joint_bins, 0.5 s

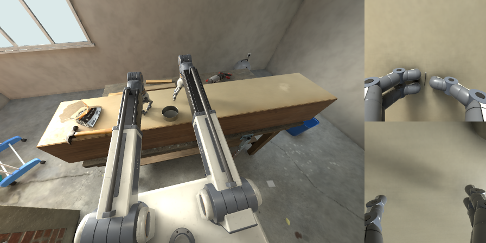R joints 0 102 227 0 -102 -90, 683 -170 281, 0 0 -100, 0 100 0, 126, tips 0 -75 146, 12 74 147, -12 74 147. L joints -7 100 165 0 -100 143, 624 100 249, 0 0 -100, 72 -69 0, 12, tips 0 15 129, 12 -14 130, -12 -14 130. Torso joints 680. Camera 35 -16 844, 60 -13 -79, -21 -98 0

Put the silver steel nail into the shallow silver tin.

128 128 128 128 128 128 255 128 128 128 128 128 128 128 128 128 128 128 128 128 128 128 0 128 122 128 128 136 128 128 136 127 128
